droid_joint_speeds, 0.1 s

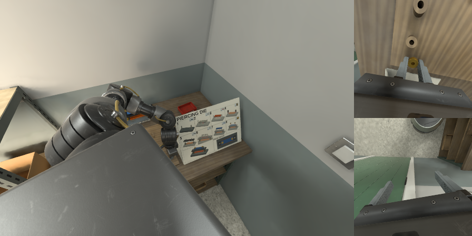R joints 120 43 -113 103 -84 21 147, 512 -341 438, 0 0 -100, 0 100 0, 110. L joints 32 61 -73 108 -61 -34 109, 315 397 36, 0 0 -100, 24 97 0, 25. Torso joints 937. Base. Head 52 48. Camera 100 62 801, 42 53 -74, 78 -62 0

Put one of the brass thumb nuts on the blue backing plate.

[0.00, 0.00, 0.00, -0.01, 0.00, 0.00, 0.00, 0.00, 0.11, 0.09, 0.05, 0.23, -0.24, 0.04, 0.23, 0.86, 0.000, 0.000, 0.000, 0.00, 0.00, 0.00]
